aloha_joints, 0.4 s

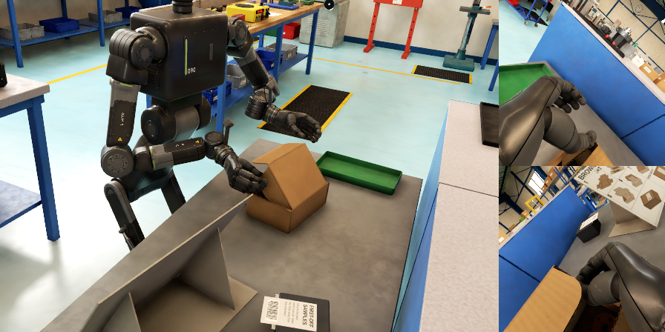R joints -2 16 -51 113 -69 -74 161, 406 -91 137, 92 32 -21, 33 -94 0, 0, tips 14 41 124, 17 54 125, 3 54 125, -13 52 121, -28 51 110. L joints 6 43 -53 133 -47 -75 161, 406 166 206, 85 -47 -23, -48 -88 0, 46, tips 15 -17 124, 21 -77 125, 4 -77 125, -13 -78 122, -28 -80 109. Torso joints 377. Base. Camera 1011 -1076 776, -49 74 -46, 81 59 8
[0.105, 0.755, -0.928, 2.318, -0.822, -1.312, 2.810, 0.48, 0.015, -0.017, 0.124, 0.021, -0.077, 0.125, 0.004, -0.077, 0.125, -0.013, -0.078, 0.122, -0.028, -0.080, 0.109, -0.037, 0.283, -0.899, 1.967, -1.205, -1.296, 2.807, 0.00, 0.014, 0.041, 0.124, 0.017, 0.054, 0.125, 0.003, 0.054, 0.125, -0.013, 0.052, 0.121, -0.028, 0.051, 0.110, 0.377, 0.000, 0.000, 0.000]

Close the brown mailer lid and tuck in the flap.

[0.204, 0.654, -0.930, 2.238, -0.749, -1.251, 2.728, 0.58, 0.015, -0.012, 0.124, 0.021, -0.082, 0.125, 0.004, -0.082, 0.125, -0.013, -0.081, 0.122, -0.027, -0.084, 0.109, -0.037, 0.285, -0.899, 1.968, -1.192, -1.290, 2.802, 0.00, 0.015, 0.067, 0.112, 0.020, 0.035, 0.116, 0.005, 0.044, 0.120, -0.012, 0.048, 0.120, -0.028, 0.052, 0.109, 0.377, 0.000, 0.000, 0.000]
